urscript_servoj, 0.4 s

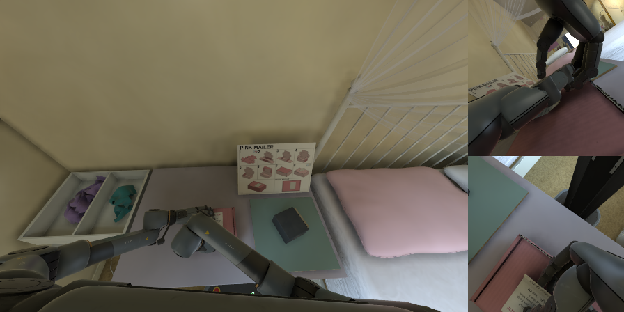R joints 7 -6 -57 84 164 93 52, 335 105 874, 79 -6 -61, -61 -22 -76, 27, tips 15 14 124, 24 56 124, 6 60 124, -14 62 121. L joints 13 53 -71 72 -6 42 35, 388 171 819, 11 -48 -87, -29 82 -48, 22, tips 101 -69 63, 29 -107 123, 6 -108 125, -18 -107 120. Torso joints 843. Base. Head 3 48. Camera 128 4 1597, 67 3 -74, 5 -100 0
servoj([0.1167, -0.1043, -0.9914, 1.4647, 2.8552, 1.6301, 0.8991]) # right
rq_move(183) # right
set_thumb([0.015, 0.014, 0.124]) # right
set_index([0.024, 0.056, 0.124]) # right
set_middle([0.006, 0.060, 0.124]) # right
set_ring([-0.014, 0.062, 0.121]) # right
servoj([0.2212, 0.9256, -1.2471, 1.2627, -0.0985, 0.7355, 0.6102]) # left
rq_move(196) # left
set_thumb([0.101, -0.069, 0.063]) # left
set_index([0.029, -0.107, 0.123]) # left
set_middle([0.006, -0.108, 0.125]) # left
set_ring([-0.018, -0.107, 0.120]) # left
set_torso([0.843])
set_base([0.000, 0.000, 0.0000])
set_head([0.0524, 0.8387])

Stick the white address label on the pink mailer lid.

servoj([0.1175, -0.1052, -0.9905, 1.4639, 2.8558, 1.6304, 0.8982]) # right
rq_move(178) # right
set_index([0.024, 0.061, 0.124]) # right
set_ring([-0.014, 0.063, 0.121]) # right
servoj([0.2269, 0.9292, -1.2531, 1.2670, -0.1039, 0.7229, 0.6207]) # left
rq_move(208) # left
set_thumb([0.102, -0.069, 0.064]) # left
set_index([0.029, -0.107, 0.124]) # left
set_middle([0.006, -0.099, 0.125]) # left
set_ring([-0.018, -0.107, 0.121]) # left
set_base([0.000, 0.000, -0.0001])
set_head([0.0554, 0.8383])
